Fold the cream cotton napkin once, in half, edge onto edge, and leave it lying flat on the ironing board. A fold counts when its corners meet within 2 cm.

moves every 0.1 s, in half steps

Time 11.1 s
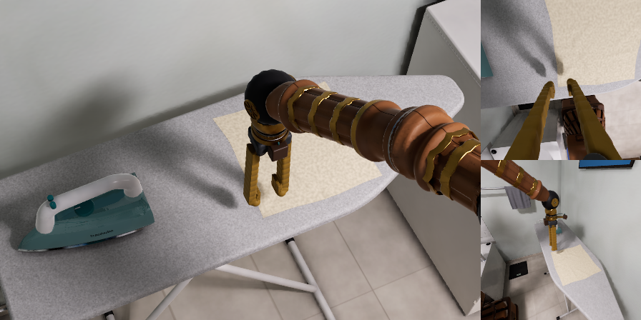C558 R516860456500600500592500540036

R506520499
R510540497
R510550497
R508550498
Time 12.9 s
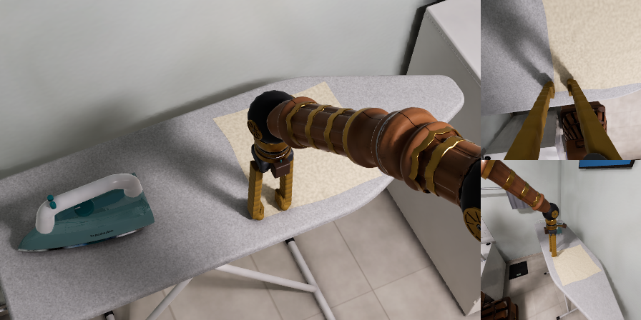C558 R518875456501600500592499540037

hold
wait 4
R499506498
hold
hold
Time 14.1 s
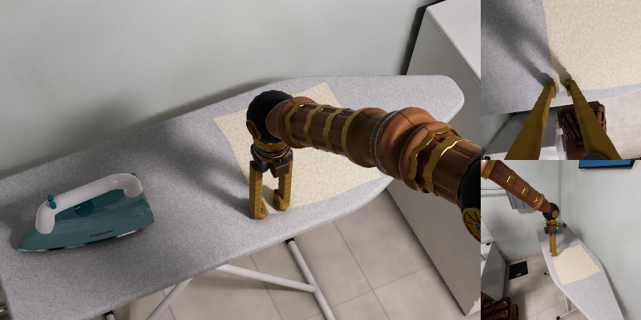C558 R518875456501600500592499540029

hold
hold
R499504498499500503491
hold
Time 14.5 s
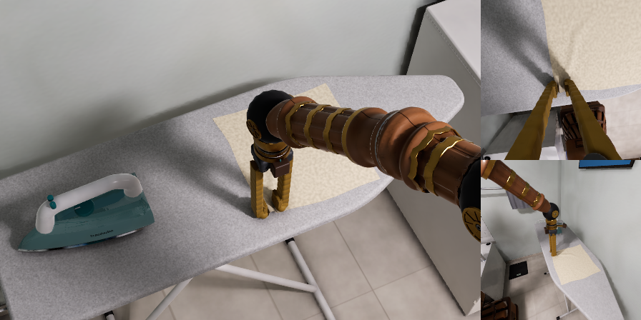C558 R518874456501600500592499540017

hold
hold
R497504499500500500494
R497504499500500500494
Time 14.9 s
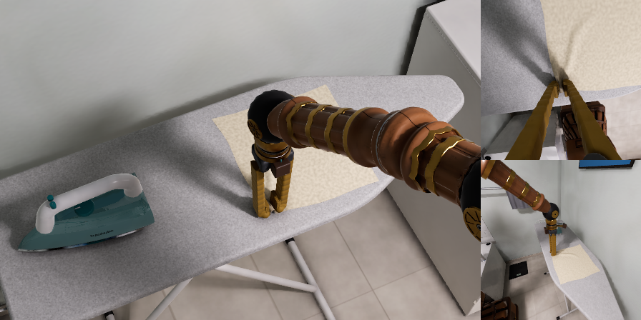C558 R518875456501600500592499540009

hold
R500506500
hold
R500504500
hold
hold
hold
hold
hold
R500506500
hold
R500504500
hold
hold
hold
hold
R500506500
hold
R500504500
hold
hold
hold
hold
R500506500
hold
R500504500
hold
hold
hold
hold
R500506500
hold
R500504500
hold
hold
hold
hold
hold
R500506500
hold
R500504500
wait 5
R500506500
hold
R500504500
hold
hold
R504486500
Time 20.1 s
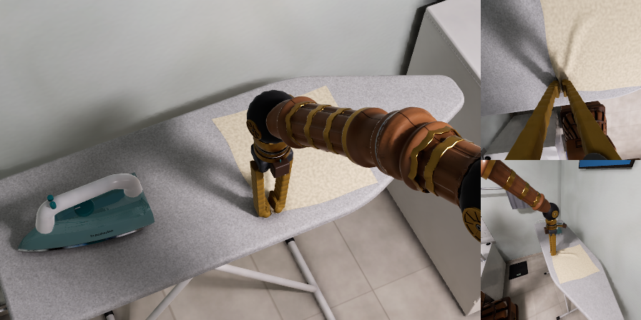C558 R518875456501600500592499540006

R511466504
R521448507501502502500
R532440511
R545436514
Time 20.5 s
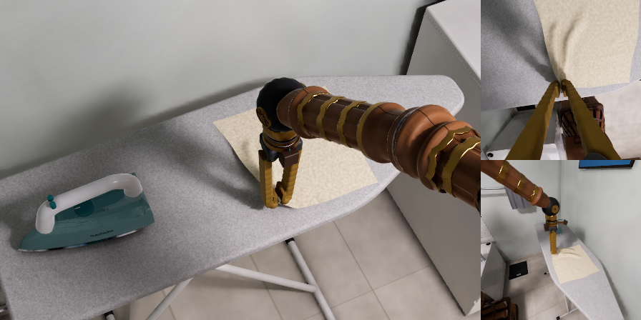C558 R523865457500600500592500539005

R558442519500502500500
R571454523
R579472526
R582492527499502498500
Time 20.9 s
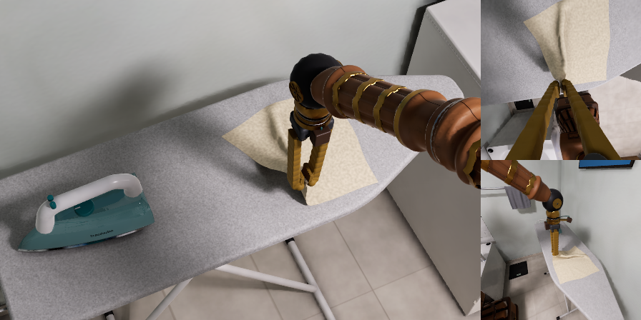C558 R537855462499600500592501538005

R585510528
R580528528
R575540526
R567552523502502499500
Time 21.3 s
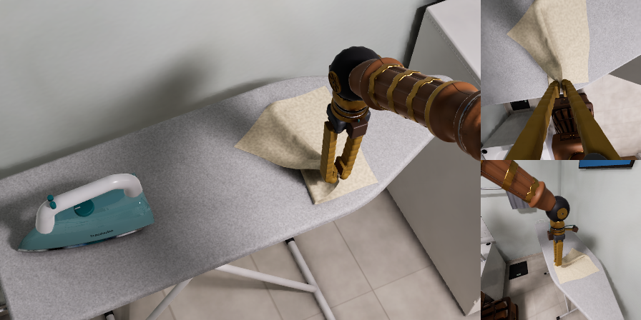C558 R554860468499600499593501537005

R561556520
R548550517501502497500
R535542512501502497500
R524532508
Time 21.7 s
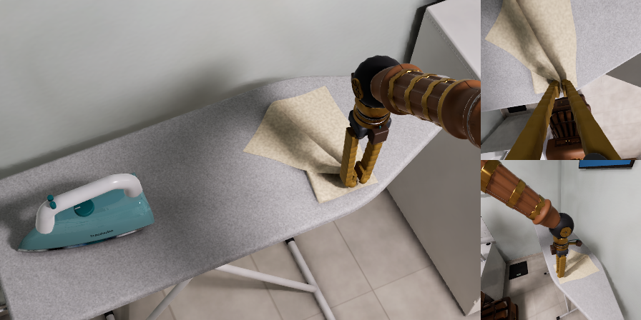C558 R565871472499600499593501536005

R514520506
R508510503
hold
hold
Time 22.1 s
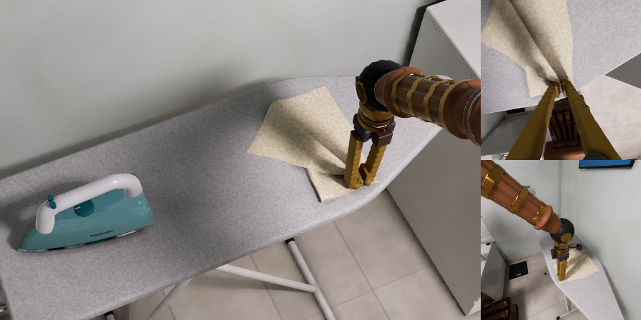C558 R567874473499600500593501536005

hold
R500498500500500500531
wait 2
R499500498
hold
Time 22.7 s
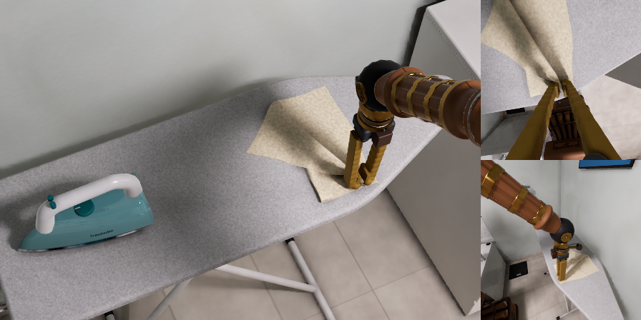C558 R567874473499600500593501536009

R500500500
hold
hold
hold
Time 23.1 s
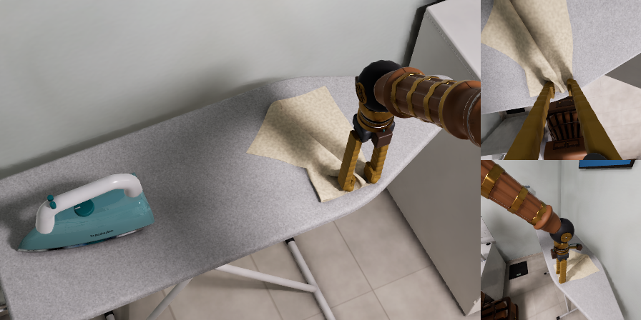C558 R567874473499600500593501536036

R498488501500490500500
R495470503500474500500
R479454508500466500500
R457446516500464500500
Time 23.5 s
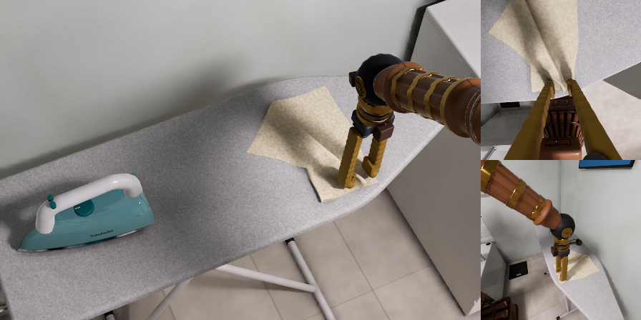C558 R565869473499600500587501550036

R433450523500464500500
R416458529500464500500
R405468533500464500500
R399476535501464502500
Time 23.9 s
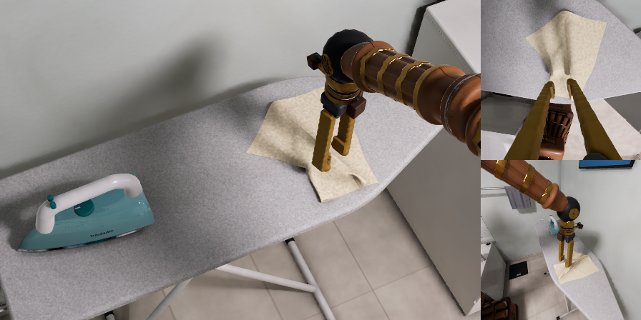C558 R548859479500600500570500571036

R398486534501464502500
R398492534501464502500
R398500534501466502500
R398502534501466502500
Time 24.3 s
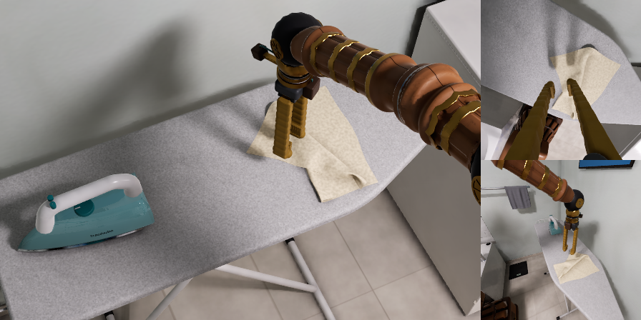C558 R526857486501600500549500587036

R408506531501464502500
R420510528501464502500
R443510521502476504500
R462506514502490504500
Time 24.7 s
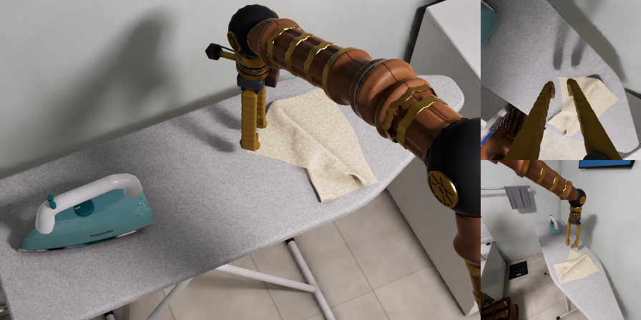C558 R509859492501600500527500596036

R479504508
hold
hold
hold
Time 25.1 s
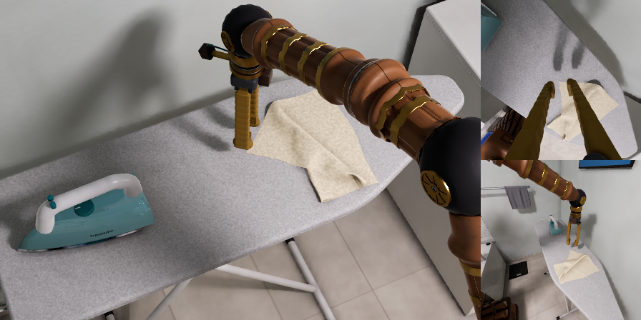C558 R506859493500600501526499597036

hold
R508510503498498501500
R516524506
R521540507
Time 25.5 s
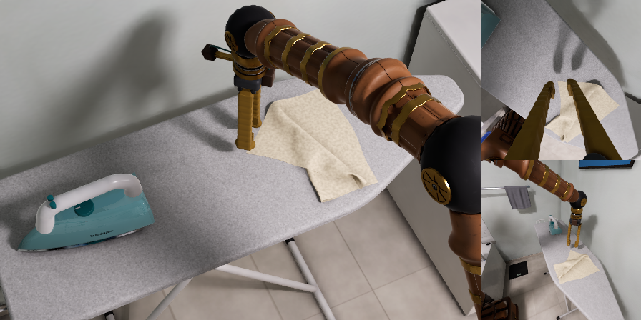C558 R508862494500600500525500597036

R521548507500498500500
R516546506
R510538502500498500500
R504526500
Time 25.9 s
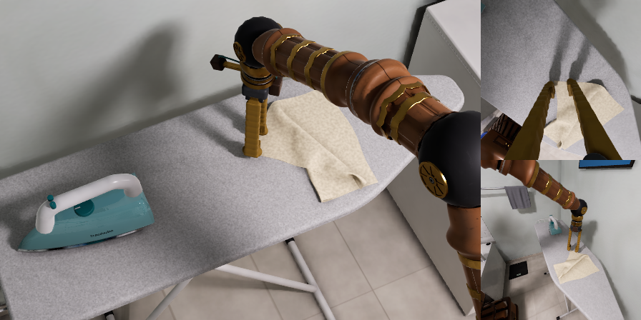C558 R511871495499600499524501597036

R502516499
hold
hold
hold
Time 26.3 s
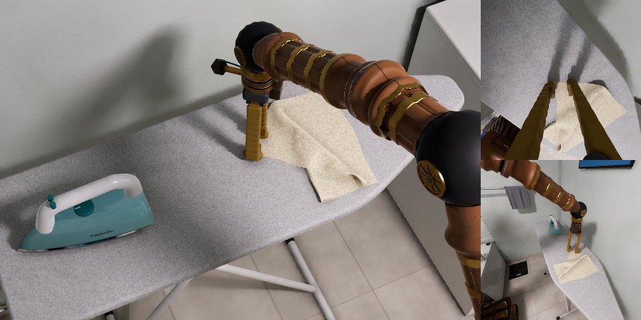C558 R511874495499600500524501597036

hold
R500500500
R500502500502500499500
R500504500
R500504500
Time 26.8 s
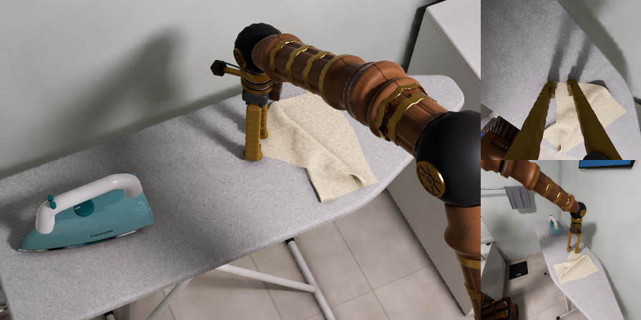C558 R511874495500600500524500597036

R500506500499500498493
hold
hold
hold
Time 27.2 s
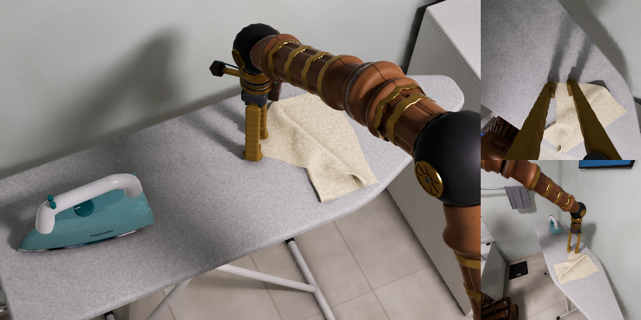C558 R511874495501600500524499597033

hold
hold
R499504498500500500497
hold
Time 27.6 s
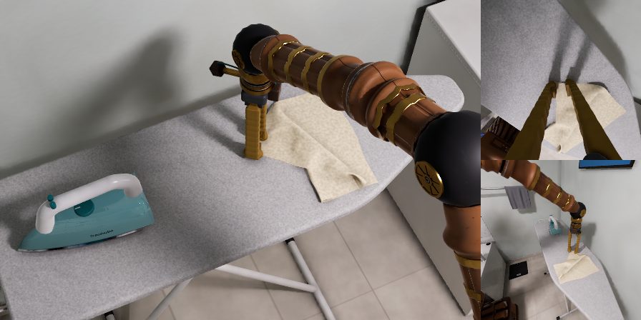C558 R511874495501600501524499597026

hold
hold
R501506497
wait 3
R499506498498498501494
hold
R499508498
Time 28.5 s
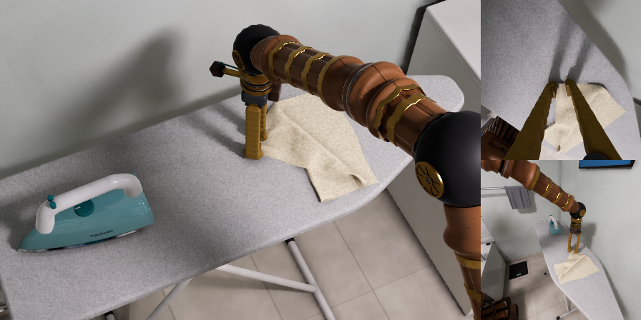C558 R511875495501600501523499597026

hold
R499506498
R501506497
R501506497498500501492
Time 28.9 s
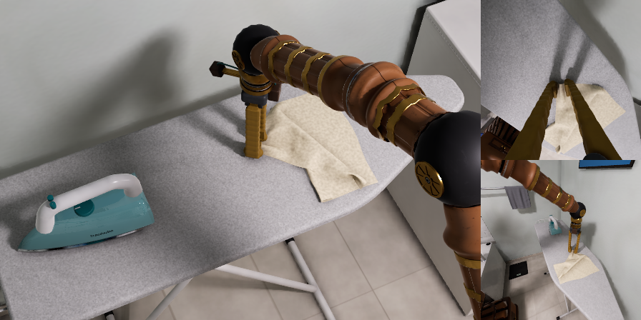C558 R511875495500600501523499597021

hold
hold
hold
R501506497497500499493
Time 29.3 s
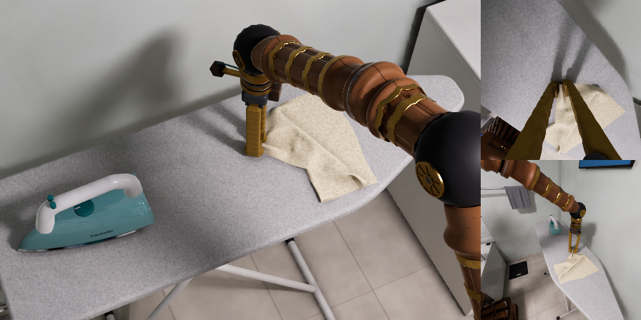C558 R511875495500600501523499597013

R501506497497500499493
R501504497498500501495
hold
hold
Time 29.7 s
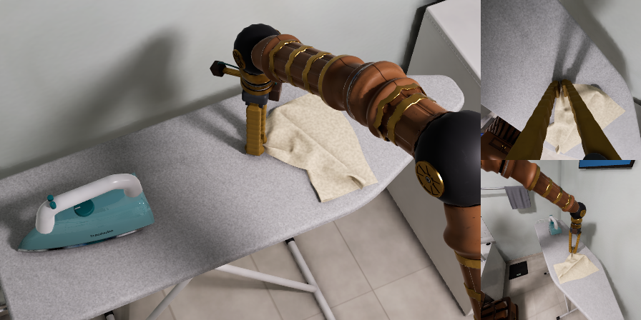C558 R511875495500600501523499597006

R499506498
hold
hold
R500504496
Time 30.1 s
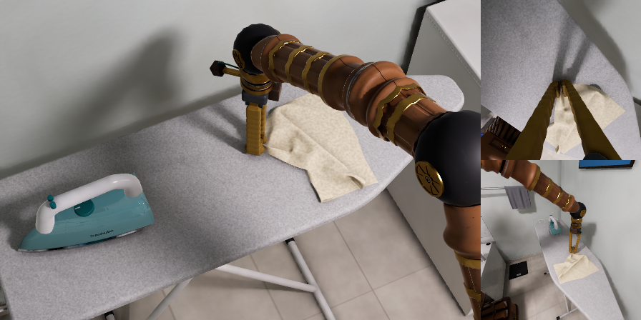C558 R511875495500600501523499597004

hold
hold
hold
hold
R503484501498514501500
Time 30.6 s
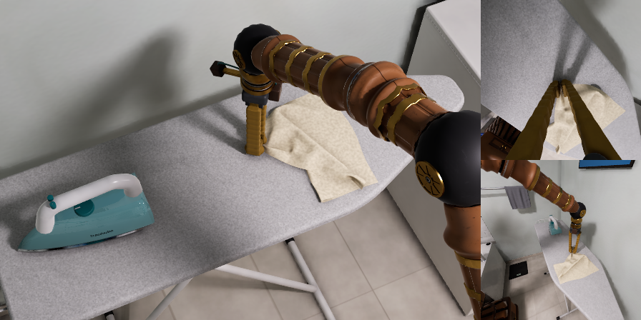C558 R511874495500600501524499597003

R504464503498526501500
R510444511500532500500
R516436519499532498500
R528436531497532499500
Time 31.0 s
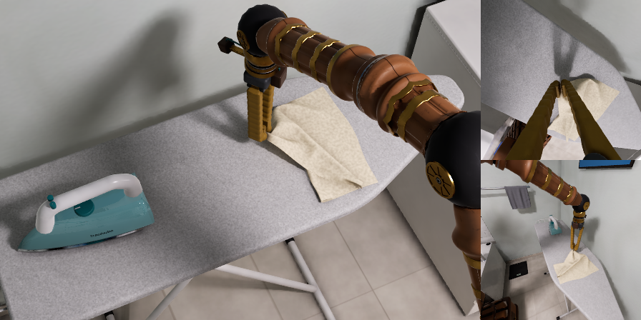C558 R514862498500600500546500589002

R540440541498532501500
R549452550500532500500
R554468556499532498500
R556490562499530498500
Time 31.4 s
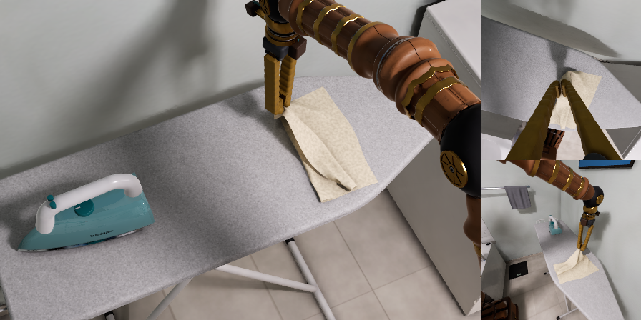C558 R525853509500600499566501575002

R559508563502530499500
R556526560502532499500
R554538556502532499500
R546552549502532499500
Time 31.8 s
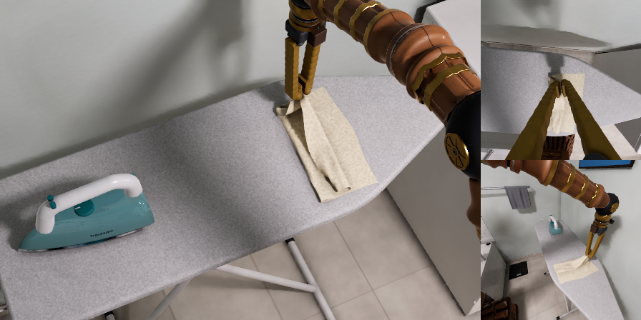C558 R536860522500600499582501557002

R541560543502532499500
R528558531502530499500
R521552521502528499500
R512536512502518499500
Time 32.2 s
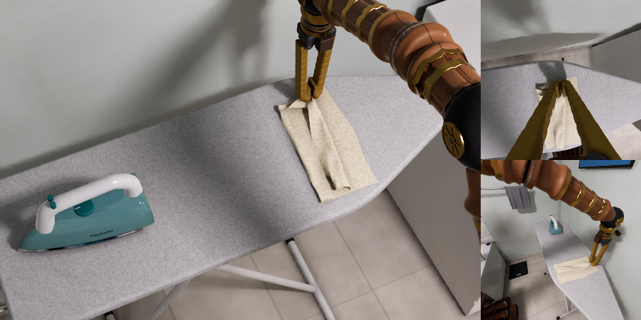C558 R542872528500600499592500539002

R508524507
R502510504500502500500
R500502500500500500500
hold
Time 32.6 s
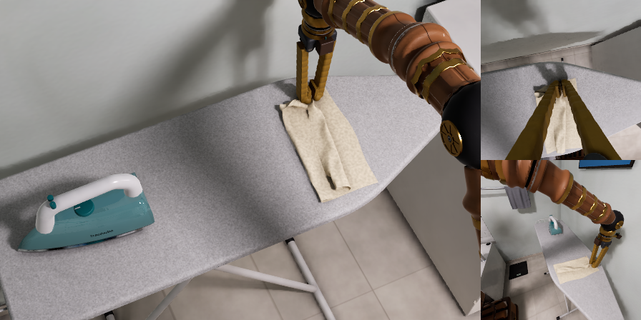C558 R543874529500600499593500537002

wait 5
R500498500
hold
hold
hold
R500500500500500500534
hold
hold
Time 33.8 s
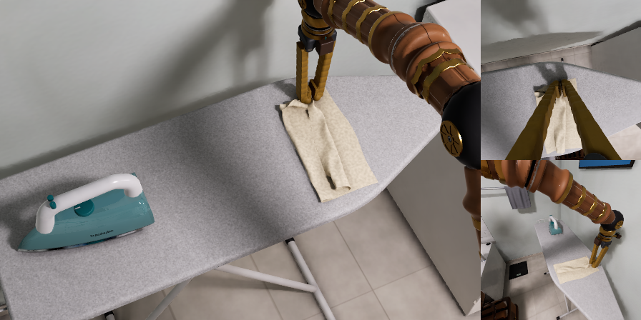C558 R543874529500600499593500537002

hold
hold
hold
hold
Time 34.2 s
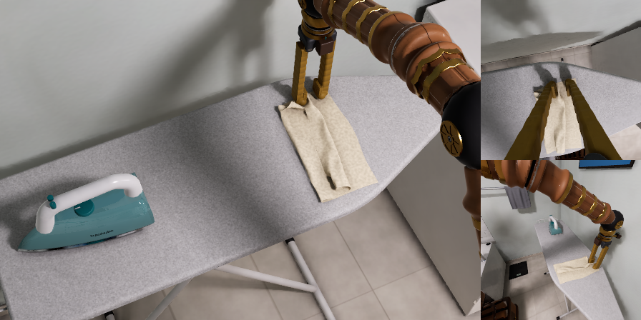C558 R543874529500600499593500537031

hold
hold
hold
R505500502
R519500507
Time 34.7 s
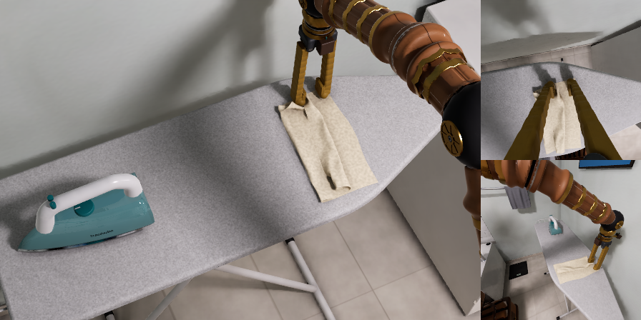C558 R544874529500600499593500538036

R528500511
R530500512
R530500512
R530498512
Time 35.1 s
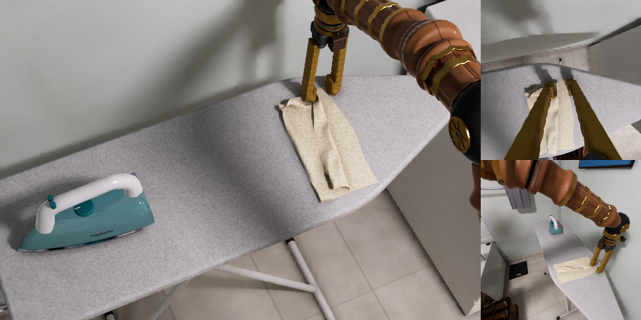C558 R550874532500600499593500537036

R529498510
R529500510
R529500510
R530498512
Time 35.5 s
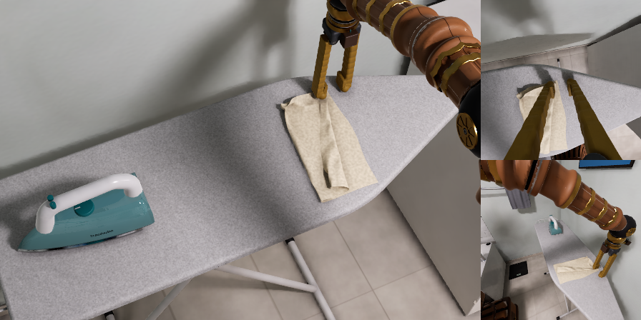C558 R556874534500600499593500537036

R522492509
R513482505
R505466497
R504452489
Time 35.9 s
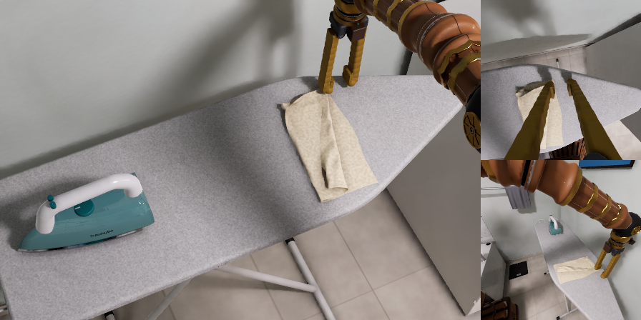C558 R559869535500600500593500537036

R497444475
R490440456
R483444442
R479452433
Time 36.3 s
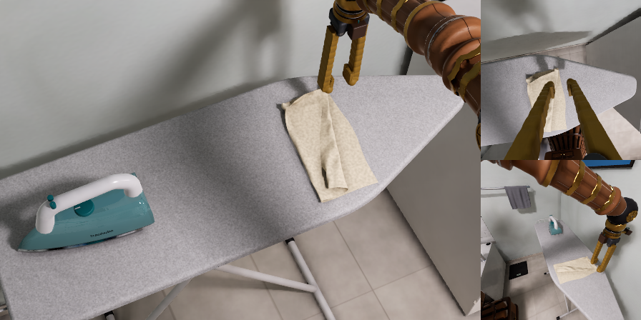C558 R556857525500600500593500537036

R477466429
R480474432
R484484439
R490492452
